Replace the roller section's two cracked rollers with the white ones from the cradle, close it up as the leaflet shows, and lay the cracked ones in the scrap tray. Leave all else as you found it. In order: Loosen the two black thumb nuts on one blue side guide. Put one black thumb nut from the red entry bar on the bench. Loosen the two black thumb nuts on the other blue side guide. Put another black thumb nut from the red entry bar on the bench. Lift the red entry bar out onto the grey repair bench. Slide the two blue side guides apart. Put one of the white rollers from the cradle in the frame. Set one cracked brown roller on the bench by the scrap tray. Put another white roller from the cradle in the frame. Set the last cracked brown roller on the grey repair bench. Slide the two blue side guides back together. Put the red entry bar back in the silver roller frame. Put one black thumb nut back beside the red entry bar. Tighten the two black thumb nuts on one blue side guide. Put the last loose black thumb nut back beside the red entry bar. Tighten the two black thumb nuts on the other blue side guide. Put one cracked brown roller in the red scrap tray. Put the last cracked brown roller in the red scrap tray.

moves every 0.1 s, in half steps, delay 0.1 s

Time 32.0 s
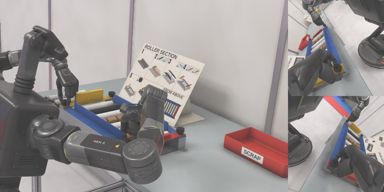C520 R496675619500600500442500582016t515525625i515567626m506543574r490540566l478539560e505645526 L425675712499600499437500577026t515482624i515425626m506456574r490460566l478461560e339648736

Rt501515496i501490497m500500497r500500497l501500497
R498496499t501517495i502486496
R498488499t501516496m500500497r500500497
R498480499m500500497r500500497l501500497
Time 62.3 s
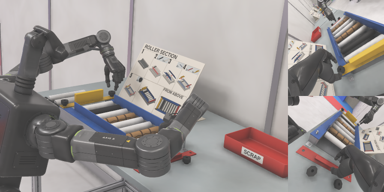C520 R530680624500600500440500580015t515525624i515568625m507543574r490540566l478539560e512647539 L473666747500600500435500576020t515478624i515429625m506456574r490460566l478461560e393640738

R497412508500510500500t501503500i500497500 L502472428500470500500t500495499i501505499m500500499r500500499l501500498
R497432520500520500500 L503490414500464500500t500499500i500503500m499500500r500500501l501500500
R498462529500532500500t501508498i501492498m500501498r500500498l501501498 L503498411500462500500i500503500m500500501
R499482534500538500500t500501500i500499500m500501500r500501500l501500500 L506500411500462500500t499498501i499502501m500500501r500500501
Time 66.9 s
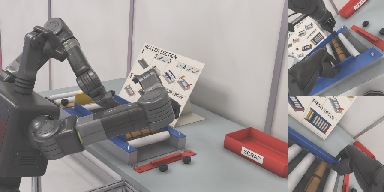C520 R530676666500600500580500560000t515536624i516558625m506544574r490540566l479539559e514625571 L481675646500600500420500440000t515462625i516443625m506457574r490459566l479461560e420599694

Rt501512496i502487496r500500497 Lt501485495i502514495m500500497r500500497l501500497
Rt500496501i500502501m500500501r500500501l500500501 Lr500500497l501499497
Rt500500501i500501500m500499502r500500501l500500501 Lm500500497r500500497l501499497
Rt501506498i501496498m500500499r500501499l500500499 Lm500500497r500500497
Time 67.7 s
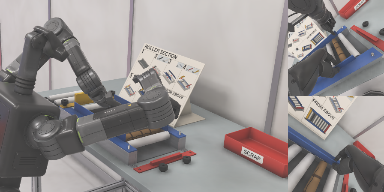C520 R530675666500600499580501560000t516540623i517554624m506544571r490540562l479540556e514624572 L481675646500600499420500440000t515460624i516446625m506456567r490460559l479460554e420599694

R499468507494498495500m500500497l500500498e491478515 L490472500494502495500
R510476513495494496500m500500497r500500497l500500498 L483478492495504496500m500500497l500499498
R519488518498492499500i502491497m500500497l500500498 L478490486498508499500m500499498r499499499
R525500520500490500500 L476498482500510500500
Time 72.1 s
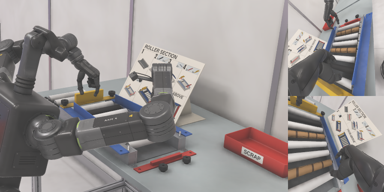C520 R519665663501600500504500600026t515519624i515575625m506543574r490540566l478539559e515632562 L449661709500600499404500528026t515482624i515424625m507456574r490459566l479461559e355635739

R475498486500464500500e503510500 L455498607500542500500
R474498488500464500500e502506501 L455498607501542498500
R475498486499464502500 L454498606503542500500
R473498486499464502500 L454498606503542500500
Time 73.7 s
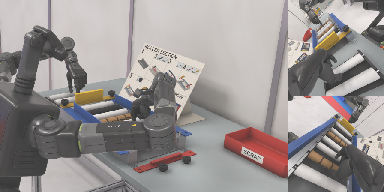C520 R505675657500600500440500580026t515519624i515575625m506543574r490540566l478539559e518641564 L429681758500600499440501580026t515482624i515424625m507456574r490459566l479461559e353648741

hold
L500498497
hold
R501498496 L501498496
R502498494 L502496494
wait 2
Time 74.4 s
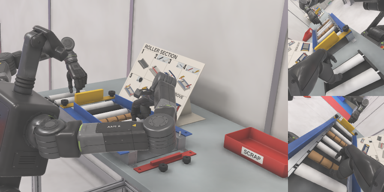C520 R505675656500600500440500580026t515519624i515575625m506543574r490540566l478539559e518641563 L429681757500600499440501580026t515482624i515424625m507456574r490459566l479461559e353648741

hold
R498518499 L497516498
R498536499501498498500t500502500i500498500 L495534496503500500500t500497500i500502500
R498546499t500504500i500496500 L494544498t501496500i501503500
R500536497t500502500i500498500 L498534499t501491499i501507499m500500498r500500498l500500499
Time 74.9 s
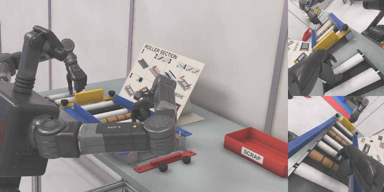C520 R505678656500600500440500580026t515519624i515575625m506543574r490540566l478539559e518643563 L429684757500600500440500580026t515481624i515425625m507456574r490459566l479461559e352649741

R500522497t500504500i500496500 L500518497t500499500i500500501m499500500r500501500l500501500
Rt500499500i500501500 L500506497t500495499i500504499m499500500r500500499l500500499
Rt500499500i500501500 Lt499504501i499498501m500500501r500500501l500500501
Rt500501500i500497500 Lt500502500i500502500m500500501
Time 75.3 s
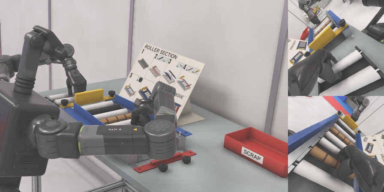C520 R505684657500600500439500579020t515522624i515571625m506543574r490540566l478539559e518646563 L429689757500600500440500580020t515477624i515428625m506456573r490460566l478461559e351650741

Rt500504500i500495500 Li500503501
Li500505500
Rt500504500i500495500 Li500505500
Rt500499500i500499500 Li500506500
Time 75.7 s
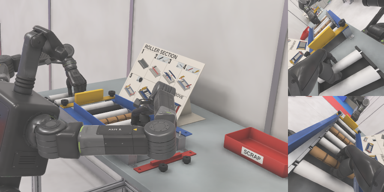C520 R505684656500600500439500579018t515524624i515569626m506543574r490540566l478539559e518646563 L429689757500600500440500580020t515479624i515431626m506456574r490459566l478461560e351650741

Rt500505499i500494498m500500499r500500499 Li500506500
Rt500510498i501489497m500500497r500500497l501500498 Lt500498500i500503499
Rt501515497i502486496 Lt501493499i501507497m500500498r500500498l501500499
Rm500500497r500500497l501501497 Lt501488498i502512496m500500497r500500497l501500497
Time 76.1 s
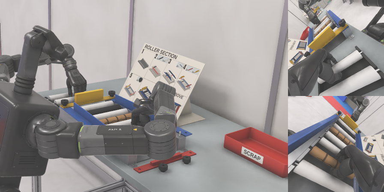C520 R505684656500600500439500579016t515524624i515567625m506543573r490540565l478539559e518646563 L429689757500600500440500580018t515479624i515434626m506456574r490459566l478461560e351650741

Rt501515497m500500497r500500497 Lt501486497i502514496
R500494497i501487497m500500497l501500498 L498492499m500500497r500500497
R500478497m500500497r500500497l500500498 L500478497i502514496m500500497r500500497l501500497e503486500
R500462497m500500497l500500498 L500460497m500500497
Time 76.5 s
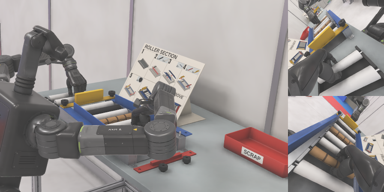C520 R505684656500600500439500579015t515525624i516567625m507543569r490540561l479540556e518646563 L429689757500600500440500580015t515476624i516435625m506456571r490460563l479461557e351650741

R497452498e498476506 L500450497m500500497r500500497
R497456498i502486496m500500497r500501497l500501498 L500456497m500500497r500500497l500500498
R498470499 L500470497
L500486497m500500497r500499497l500499498
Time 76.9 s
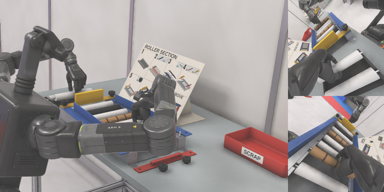C520 R505676657500600500439500580015t515525624i515567625m507543566r490540559l479540554e518642563 L429682757500600500440500580016t515476624i516435625m506456567r490460560l479461554e352647741

Rt501514496m500501498r500501499l500501498
hold
Lm500499498r499499499l500499499
R500484497m500501499r500501499 L498484496
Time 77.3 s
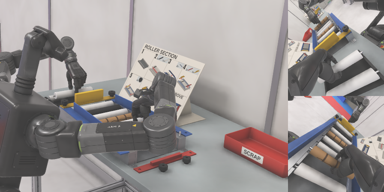C520 R505675657500600500439500579015t515525624i515566625m507544563r490541557l478542551e518641564 L429680757500600500440500580016t515476624i516435625m506456564r491459557l479460552e352647741

R501460496 L500462497
R511440493500506500500 L500434497r500499499l500499499
R531436486500516500500 L500414497
R556452477500528500500e493478479 L509412485
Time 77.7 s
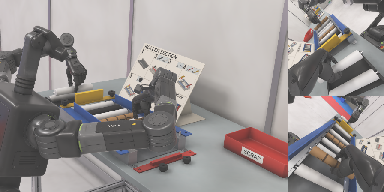C520 R505669656500600500440500580016t515525624i515566625m507545562r490542556l478542551e517639564 L429674757500600500440500580016t515476624i516435625m506455563r490458556l478459551e354645741

R573472471500536500500e493486469 L525422464
R583490468500542500500e494496465 L545446439
R586498468500542500500e494500465 L560472420
R586498468501542498500 L570492410
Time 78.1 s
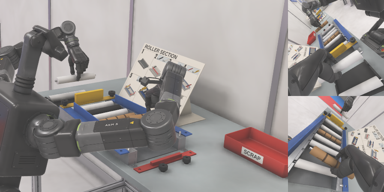C520 R518663652500600500459500591016t515525624i515566625m507545562r490542556l478542551e516637558 L433660752500600500440500580016t515476624i516435625m506455563r490458556l478458551e358640741

R584498469501542498500 L571498405500498500500e536490503
R582496470501542498500 L569496404e540484501
R582496470500542500500 L569496404e548482500
R583496468500542500500 L569498407e554486499
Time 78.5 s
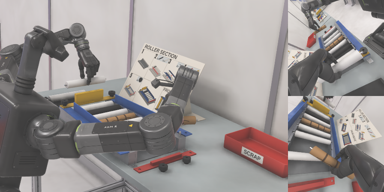C520 R535663646500600500486500599016t515525624i515566625m507545562r490542556l478542551e515637553 L447659734499600501439499579016t515476624i516435625m506455563r490458556l478458551e365638741

R584498469500542500500 L569500407e558486497
R584498469498542499500 L571498405e563482493
R582496470500542497500 L571496405e571480490
R582496470500542497500 L569498407e574482486
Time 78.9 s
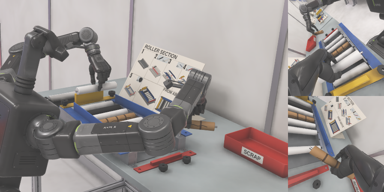C520 R551663640499600500514500599016t515525624i515566625m507545562r490542556l478542551e514636551 L460659716499600501439499579016t515476624i516435625m506455563r490458556l478458551e375635740

R582496470501542498500 L568498406e575480482
R583496471500542500500 L568498406e576480478
R582496470500542500500 L569496407e580478471
R580496471498542499500 L569496407498498499500
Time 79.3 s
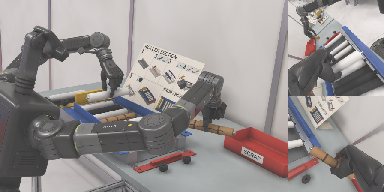C520 R568663634500600500541500591016t515525624i515566625m507545562r490542556l478542551e514635552 L474660698499600501439499579016t515476624i516435625m506455563r490458556l478458551e390631737

R580496471500542497500 L569498407
R582498472500542497500 L569498407e587482453
R582502472498542499500 L568498409
R568520477498536499500 L568496409
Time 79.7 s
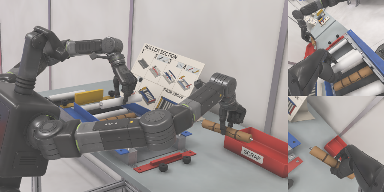C520 R584663628500600500565500576016t515525624i515566625m507545562r490542556l478542551e515634556 L488660679499600500439499579016t515476624i516435625m506455563r490458556l478458551e406627729

R546550483498526499500 L567498407
R525578491501514498500t500514496r499501500 L561510418e572494440
R508590496e505538486 L548530431
R498586499e504534485 L531556456
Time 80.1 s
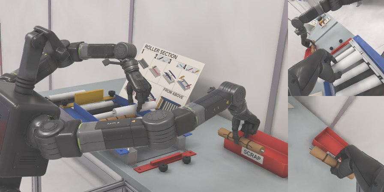C520 R596674624500600500579500562016t515525624i515566625m507545562r490543556l478542551e517639560 L503661660499600500439499579016t515476624i516435625m506455563r490458556l478458551e423625715

R494568501 L512574479
R493552502498500499500 L500576497
R496536502 L496562502t502487497i501514496r500499500
R497522500t500507499i501493499 L496538502
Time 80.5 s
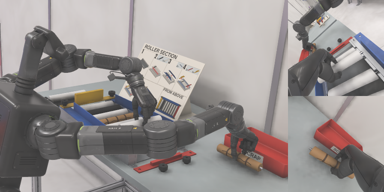C520 R596687624500600500579500562016t514525624i515566625m507545562r489543556l478542551e517643558 L506673656499600500439499579016t515476624i516435625m506455563r490458556l478458551e426630715

Rt501500500i500499500
Rt500499500i500501500
Rt500499500i500502500
Rt500498500i500502500
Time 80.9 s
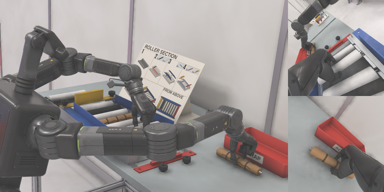C520 R596690624500600500579500562018t514523624i515568626m507545562r489543556l478542551e517644558 L506679656500600500439500579016t516476624i515435625m506455563r490457556l478458551e426632716

Rt500497500i500503500
Rt500494500i500506500m500499504r500498503l500499503
Rt500496500m500498507r501497504
Rm500499508r500498506l501498506
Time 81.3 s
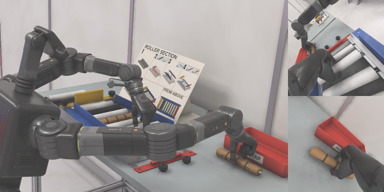C520 R596690624500600500579500562023t514520624i515571625m507545563r489543557l478542551e517644558 L506679656500600500439500579016t516476624i515435625m506455563r490457556l478458551e426633716

Rm500499507r500500504l501499503
Rt501500500m500500505r500500503
Rr500500502l500500502
Rr500500502
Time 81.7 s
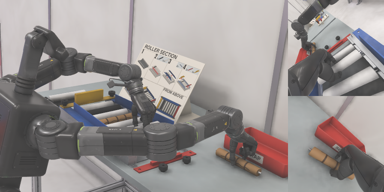C520 R596690624500600500579500562026t514518624i515575625m507543572r490541562l478540556e517644558 L506679656500600500439500579016t516476624i515435625m506455563r490457556l478458551e426633716

Rr500500502 Lt500487497
Rr500500502l500500501
Rm500500501
Rl501500501
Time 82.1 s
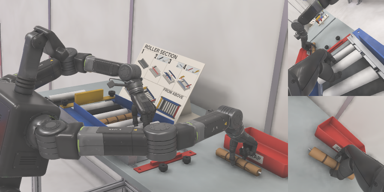C520 R596690624500600500579500562026t515518624i515575626m507543573r490540565l478540558e517644558 L506679656500600500439500579016t516476624i515435625m506455563r490457556l478458551e426633716

R494496501r500500501
R493494502l501499501 L496498502
hold
hold
hold
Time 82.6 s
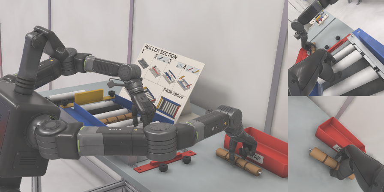C520 R595690625500600500579500562026t515518624i515575626m507543574r490540566l479539559e517644557 L506679656500600500439500579016t516476624i515435625m506455563r490457556l478458551e426633716

L496502499500504500500
L494508498500506500500
L494512498500506500500
L496512499
